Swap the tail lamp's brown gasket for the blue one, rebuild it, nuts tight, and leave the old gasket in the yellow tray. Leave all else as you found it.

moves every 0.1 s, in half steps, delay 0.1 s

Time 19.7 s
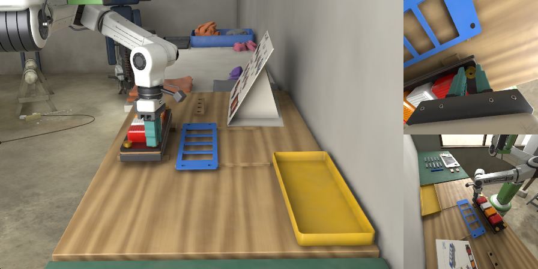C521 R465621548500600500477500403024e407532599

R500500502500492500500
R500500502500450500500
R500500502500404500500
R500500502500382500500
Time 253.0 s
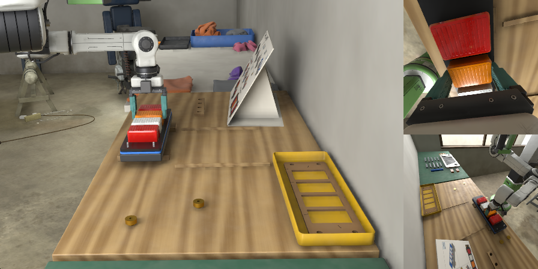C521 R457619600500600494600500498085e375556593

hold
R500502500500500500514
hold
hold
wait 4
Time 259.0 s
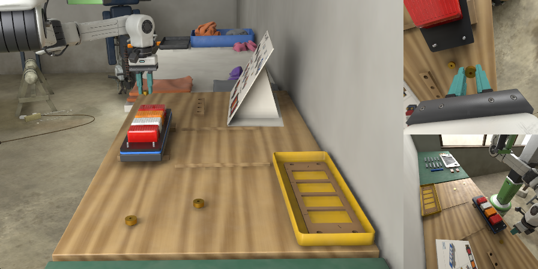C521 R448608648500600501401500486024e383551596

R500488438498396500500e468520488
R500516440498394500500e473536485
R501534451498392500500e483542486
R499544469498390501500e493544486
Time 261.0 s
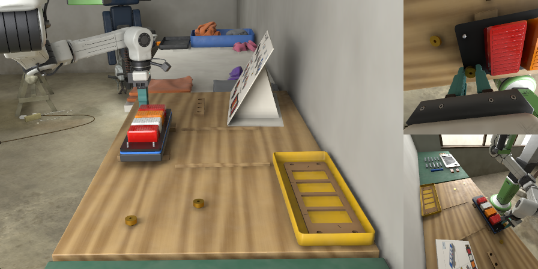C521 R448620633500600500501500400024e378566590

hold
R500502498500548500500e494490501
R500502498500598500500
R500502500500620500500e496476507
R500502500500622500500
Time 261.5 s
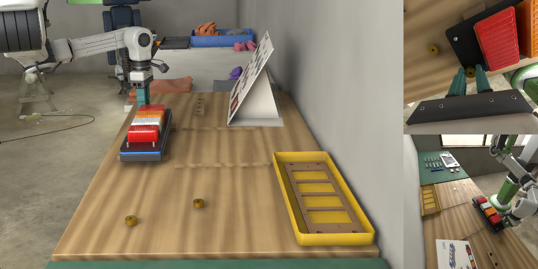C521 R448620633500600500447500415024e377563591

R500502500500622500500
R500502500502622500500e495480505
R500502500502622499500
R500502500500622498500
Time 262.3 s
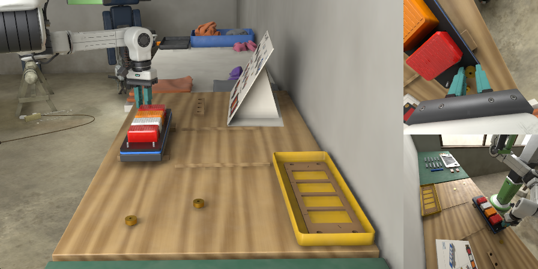C521 R448620633500600500428500569024e377557593

R500500500502622499500
R500500500500622500500e501484504
R500500500500622500500
R500500500500622500500e498486501
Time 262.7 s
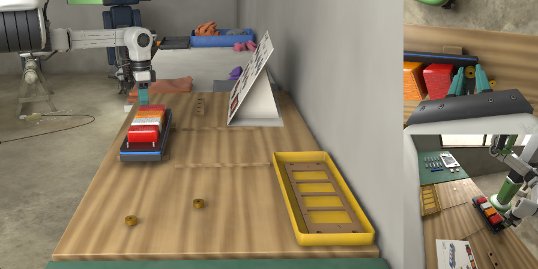C521 R448620633500600500498500600024e377553594

R500500500502622499500
R500500500502622500500
R500500500502620500500e500490502
R500500500500620500500
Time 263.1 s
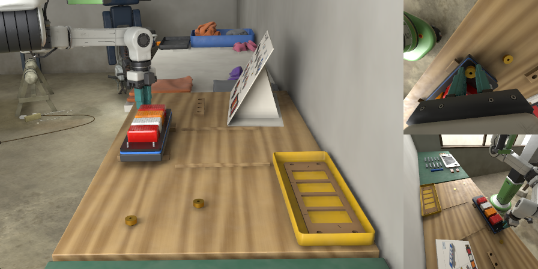C521 R448620633500600500576500565024e377551594

R500500500500622500500e500488502
R500500500500622498500
R500500500500622498500e500490502
R500500498500614500515
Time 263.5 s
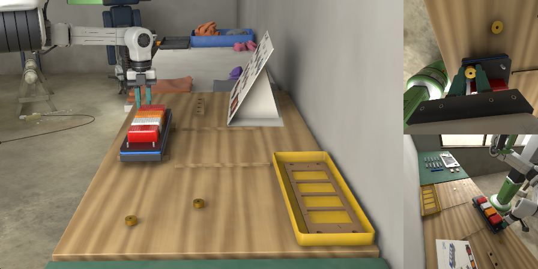C521 R448621633500600500598500482024e377549595

R500500498500574498507
R500500500500528498500
hold
hold
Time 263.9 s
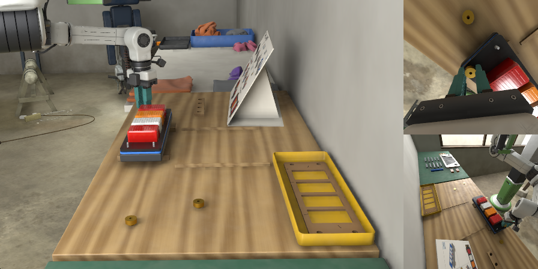C521 R448621633500600500581500442026e377549595

hold
R500500500500492500500
R500500500500450500500
R500498500500406500500e500502500
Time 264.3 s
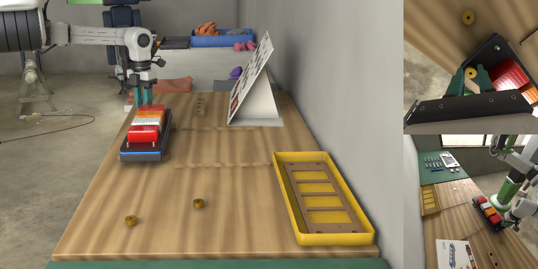C521 R448621633500600500589500455031e377550594

R499498498500384500500
R500498500500380500500e502502500
R500500500498378500500
R500498500498378500500
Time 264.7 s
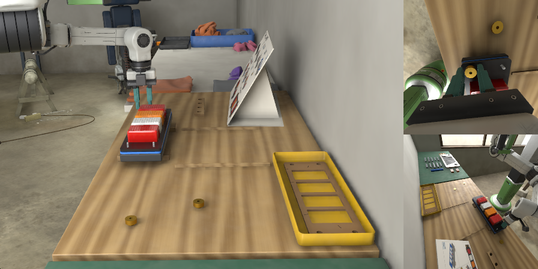C521 R448621633500600500596500528031e376550594

R498498500500378500500e499510498
R500500500500378502500
R500500500500378500500e504506501
R500500498500378500500
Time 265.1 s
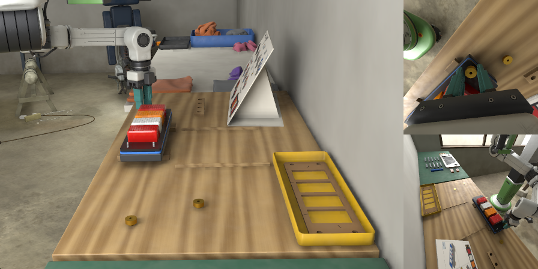C521 R448620633500600500539500592031e376553594

R498498500500378500500
R500500500498378500500e502510499
R500500500498378500500
R500498500500378500500
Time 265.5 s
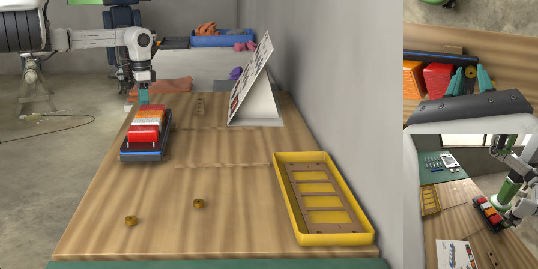C521 R448620633500600500453500588031e376555593

R500500500500378500500e501514496
R500500500498378500500
R500500500498378500500
R500500498500378500500e501516496
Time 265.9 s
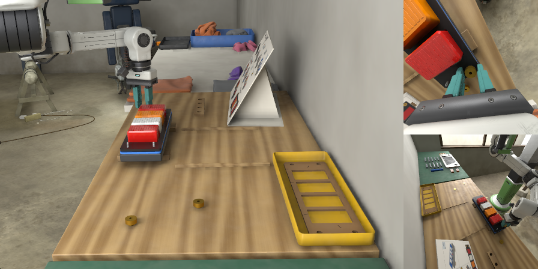C521 R448620634500600500400500507031e377559592

R500500498500380502500
R500498500500380500500e503514497
R500500500500378500500
R498500500500378500500e501518494
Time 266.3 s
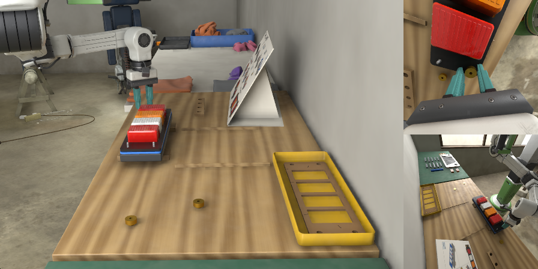C521 R448620633500600500424500436031e377562591

R500500500498378500500
R500498500498386500469e503516495
R500500500500428500500
R500500500502472500500
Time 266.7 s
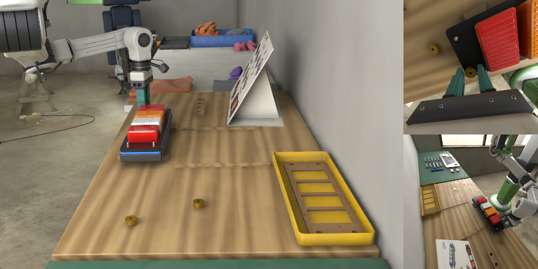C521 R448620633500600500496500400031e378566590

hold
R500498500500500500500
hold
R500498500500508500500
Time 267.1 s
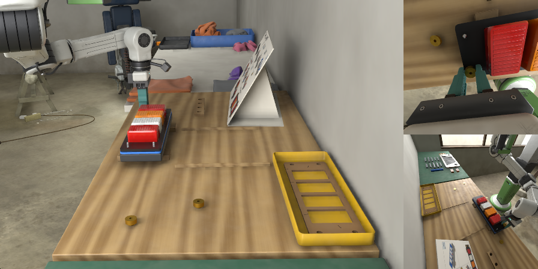C521 R448620633500600500502500400025e378566590

R500498500500550500500
R500498500500596500500e497482505
R500498500500618500500
R500498500500620500500e496476507
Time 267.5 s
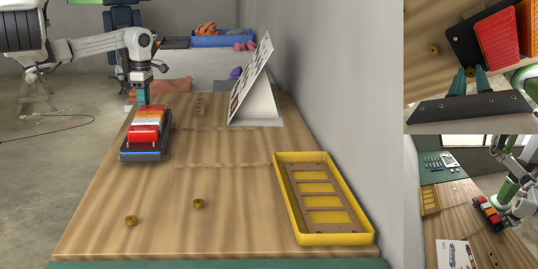C521 R448620633500600500457500410025e377563591

R500498500500620500500
R500498500500622500500e497480505
R500498500500622500500
R500498500502622499500e497480505
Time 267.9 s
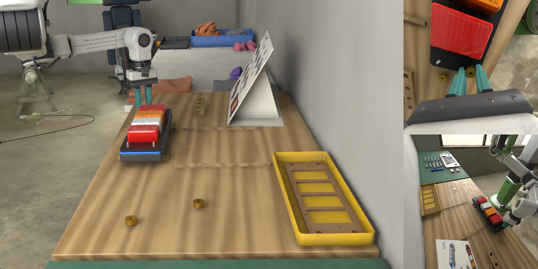C521 R448621633500600500403500476025e377559592

R500498500502622499500
R500498500500622500500
R500498500500622500500e499484504
R500498500500622500500
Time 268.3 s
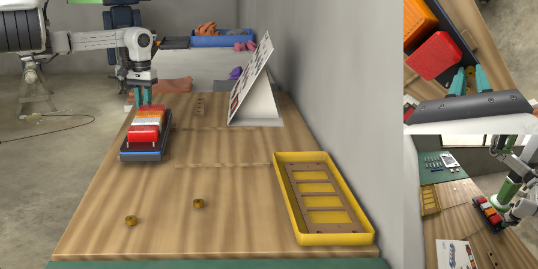C521 R448621633500600500420500561025e377556593

R500498500500622500500
R500498500500622498500e497484503
R500498500500622498500
R500498500502622500500
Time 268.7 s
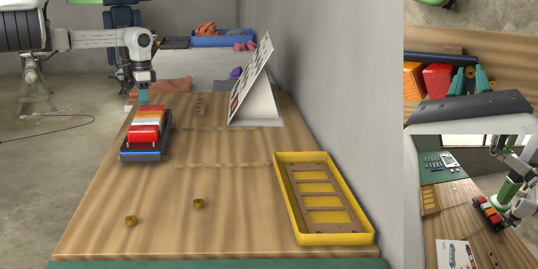C521 R448621633500600500497500600025e376553594

R500498500502622500500e500488502
R500498500502622500500
R500498500500622498500e498488501
R500498500500622498500
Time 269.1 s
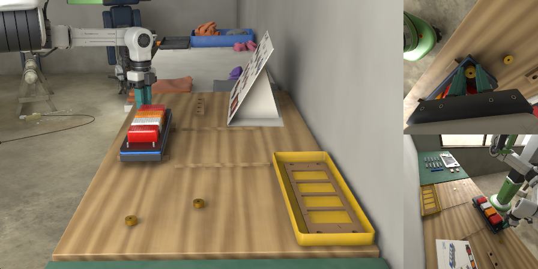C521 R448621633500600500576500565025e377551594

R500498500502622499500
R500498500502622499500e496488501
R500498500500622498500
R500498500500614500515
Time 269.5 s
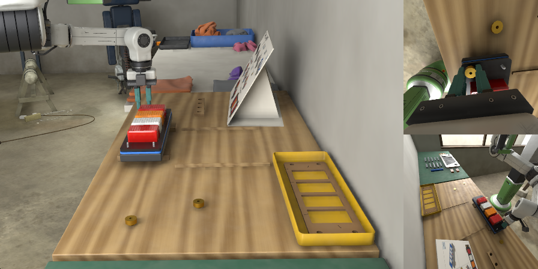C521 R448621633500600500598500482025e377549595

R500496500500572500507
R500496500500528498500
hold
hold
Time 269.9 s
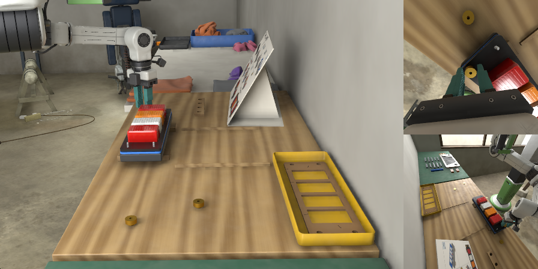C521 R448620633500600500581500442039e376549594

hold
hold
hold
R500502500500450500500e500498500
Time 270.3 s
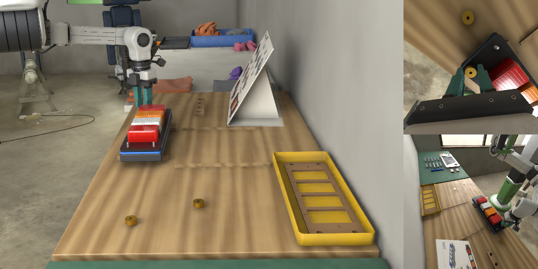C521 R448620633500600500581500442032e376549594

R500502500500400500500
R500500500500380500500e502504500
R500500498498378500500
R500500500498378500500
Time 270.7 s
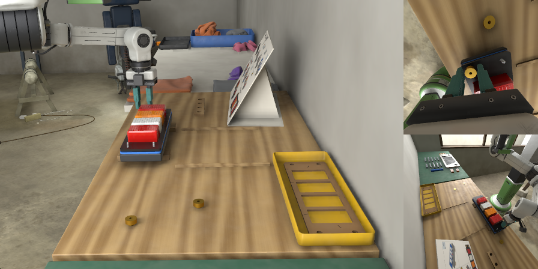C521 R448621633500600501600500506032e376550594

R498500500498378500500e499510498
R500500500500378502500
R500500500500378502500e500506498
R500502498500380500500
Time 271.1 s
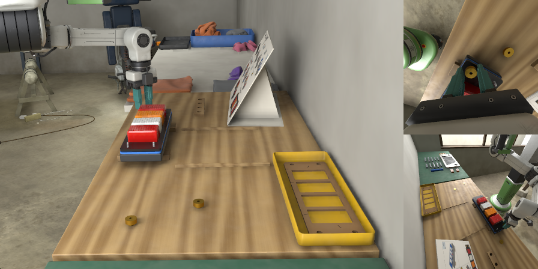C521 R448621633500600500558500582032e377552594

R498500500500378500500e499508498
R500500500500378500500
R502498500500378500500
R500500498498378500500e500512498
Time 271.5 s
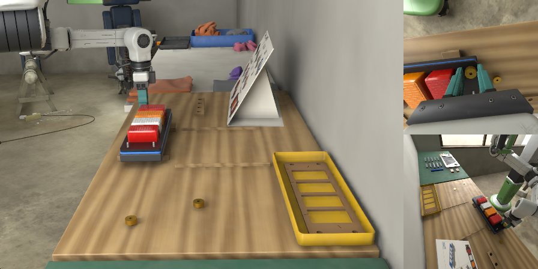C521 R448621633500600500473500596032e376555593

R500500500498378500500
R500498500500378500500
R500498500500378500500e501512496
R498500500500378500500
